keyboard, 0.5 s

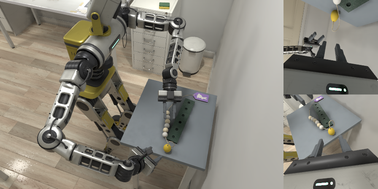R 58 903 407, 57 59 58, 72 0 -70, 50. L 133 855 572, -4 47 -88, 100 -1 -4, 30. Base. Camera 1021, 0 77 64, 100 0 0

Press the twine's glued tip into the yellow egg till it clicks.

esc
